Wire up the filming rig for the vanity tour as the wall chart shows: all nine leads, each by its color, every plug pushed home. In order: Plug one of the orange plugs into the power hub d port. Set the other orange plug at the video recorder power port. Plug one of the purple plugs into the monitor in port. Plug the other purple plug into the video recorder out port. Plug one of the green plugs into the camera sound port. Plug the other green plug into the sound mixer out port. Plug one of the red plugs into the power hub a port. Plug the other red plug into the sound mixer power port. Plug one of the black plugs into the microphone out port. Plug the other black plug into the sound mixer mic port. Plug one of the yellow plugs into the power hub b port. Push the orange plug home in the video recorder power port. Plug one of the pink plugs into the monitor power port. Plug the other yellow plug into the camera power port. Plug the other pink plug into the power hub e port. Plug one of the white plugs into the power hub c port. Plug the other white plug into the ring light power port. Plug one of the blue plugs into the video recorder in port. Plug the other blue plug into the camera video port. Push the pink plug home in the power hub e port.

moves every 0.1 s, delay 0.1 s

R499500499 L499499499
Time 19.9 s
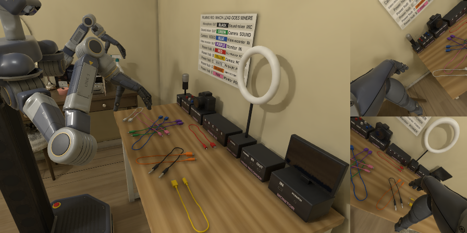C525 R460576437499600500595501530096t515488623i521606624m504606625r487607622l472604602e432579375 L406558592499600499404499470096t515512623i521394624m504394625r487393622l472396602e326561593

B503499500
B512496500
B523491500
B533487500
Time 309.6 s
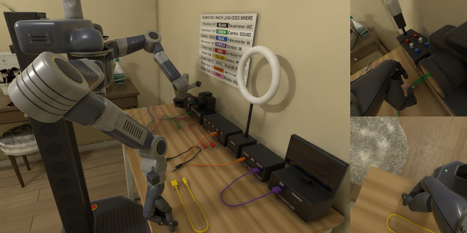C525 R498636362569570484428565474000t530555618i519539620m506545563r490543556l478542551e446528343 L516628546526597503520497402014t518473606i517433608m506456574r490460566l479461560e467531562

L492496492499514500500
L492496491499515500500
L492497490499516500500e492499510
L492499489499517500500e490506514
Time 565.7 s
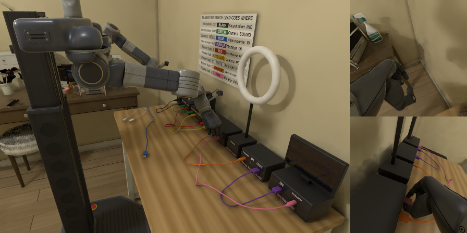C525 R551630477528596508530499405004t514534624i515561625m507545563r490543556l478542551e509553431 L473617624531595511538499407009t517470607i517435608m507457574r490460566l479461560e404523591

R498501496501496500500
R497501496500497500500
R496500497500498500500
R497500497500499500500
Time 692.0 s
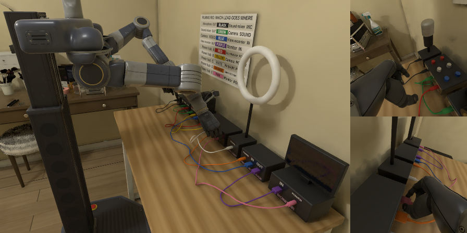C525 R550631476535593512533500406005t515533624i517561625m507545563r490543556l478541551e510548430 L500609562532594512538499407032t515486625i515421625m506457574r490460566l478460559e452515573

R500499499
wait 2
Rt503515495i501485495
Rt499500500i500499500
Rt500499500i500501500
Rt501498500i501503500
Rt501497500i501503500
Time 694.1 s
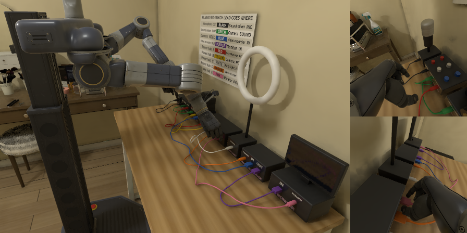C525 R550630476535593512533500406012t515527624i515566625m506543573r490540565l479539559e510547430 L500609562532594512538499407032t515486625i515421625m506457574r490460566l478460559e452514573

R494482498r500500501l500500501
R490479496
R484480493m500501501e502492488
R483485492
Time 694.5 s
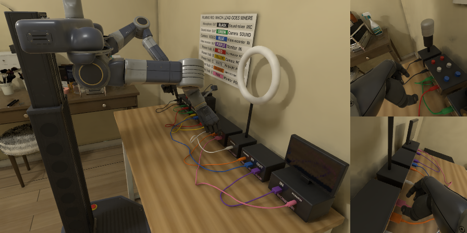C525 R546621474535593513534500406012t515527624i515566625m506543573r490540566l479539560e511542426 L500609562532594512538499407032t515486625i515421625m506457574r490460566l478460559e452514573

R487493493
R492497496
hold
hold
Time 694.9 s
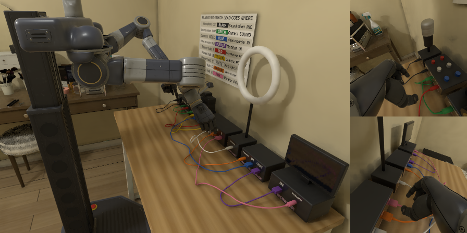C525 R542619473535593513533500406013t515527624i515566625m506544574r490540566l479539560e511541423 L500609562532594512538499407032t515486625i515421625m506457574r490460566l478460559e452514573

hold
R499500499500499500500 Le498507503
Le495515508
Le494519510
R498498499t500492500i500508500 L498499499t500507500i500493500e495517509
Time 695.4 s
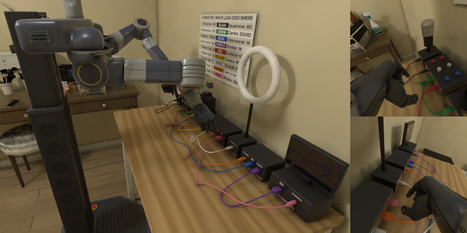C525 R542620473535593513534500406013t515527624i515566625m506544574r490540566l479539560e511542423 L500609562532594512538499407032t515486625i515421625m506457574r490460566l478460559e450519576

R496497498t500484500i500517500 L497499499t500515500i500485500e496512507
R495495497500500501500t500477500i500523500 L496499498500501500500t500522499i500481500
R492492494500499501500t500474500i500526500 L495498497500501501500t500520498i501482498
R490489491500498501500t500478499i500520499 L492496497500502501500i501489498
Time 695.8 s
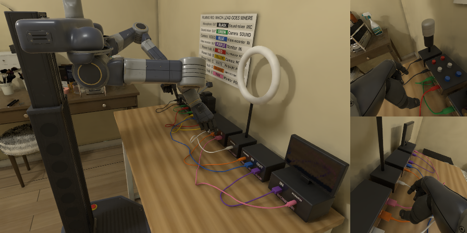C525 R541618472534593513534500406041t515509625i515586626m506544574r490540566l479539560e512540421 L499608562532594511537499407059t515504625i515402626m506457574r490460566l478460559e448522578

R487486487499498502500t500483498i500515498 L489495497500502501500
R484483484499498502500 L486495497499502502500
R481481481499498503500t500496499 L484494497499503502500
R478481478499497503500 L482493496499503502500e490496505
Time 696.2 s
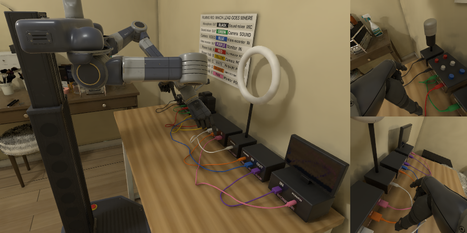C525 R534611466531594513538500407072t515488623i515605624m506544574r490540566l479539560e512535414 L494607561530595510534499406072t515512623i516395624m506457574r490460566l478460559e445519579

R475483475498497503500e497477480 L479493495499503503500e488499507
R473484472498497504500e495471481 L477493494499504503500e486504509
R473485470498496504500 L477493495500504503500e485509510
R474487470498496504500 L479493495499504503500e485508509
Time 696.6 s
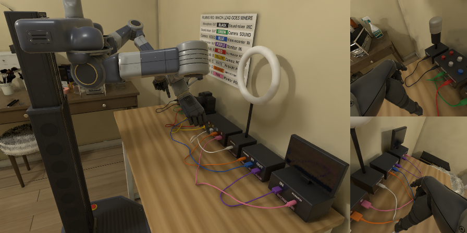C525 R523604454526596512542500409072t515488623i515606624m506544574r490540566l479539560e509524404 L485604559526596507529499404072t515512623i516395624m506457574r490460566l478460559e439520583

R476490470498497504500 L481494495499504503500e487505507
R480493472499497503500 L483495496500503503500e489506506
R483496475499498502500 L486495496500502502500e490507506
R486497480499498502500 L488496497499502502500
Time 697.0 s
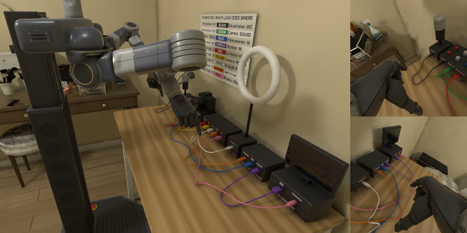C525 R513600442520597512547501412072t515488623i515606624m506544574r490540566l479539560e505520392 L477601557522597505524499403072t515512623i516395624m506457574r490460566l478460559e433522586

R489498484499498502500 L491497498
R491499488 L493498499500501501500
R494499492499500501500 L495498499
R496500495 L497498499
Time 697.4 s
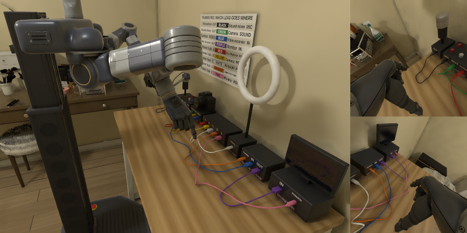C525 R509599436518598511549501413072t515488623i515606624m506544574r490540566l479539560e503518388 L473600556521598503521499402072t515512623i516395624m506457574r490460566l478460559e431522587

L498499499
hold
hold
hold
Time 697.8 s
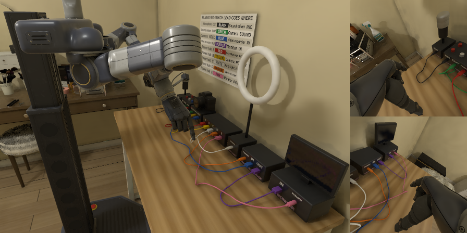C525 R508599435518598510549501413072t515488623i515606624m506544574r490540566l479539560e503518388 L473600556521598504522499402072t515512623i516395624m506457574r490460566l478460559e431521587

hold
hold
hold
hold
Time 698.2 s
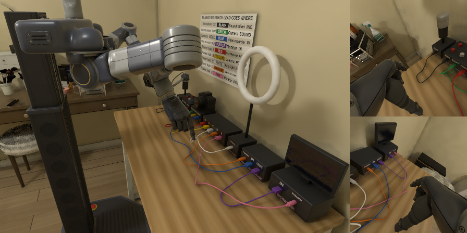C525 R508599435518598510549501413072t515488623i515606624m506544574r490540566l479539560e503518388 L473600556521598504522499402072t515512623i516395624m506457574r490460566l478460559e431521587

hold
hold
hold
hold
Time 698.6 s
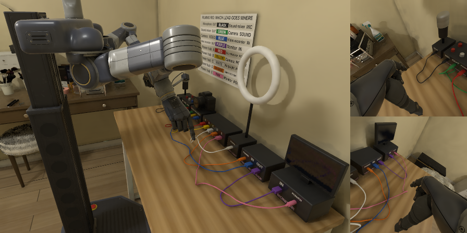C525 R508599435518598510549501413072t515488623i515606624m506544574r490540566l479539560e503518388 L473600556521598504522499402072t515512623i516395624m506457574r490460566l478460559e431521587

done
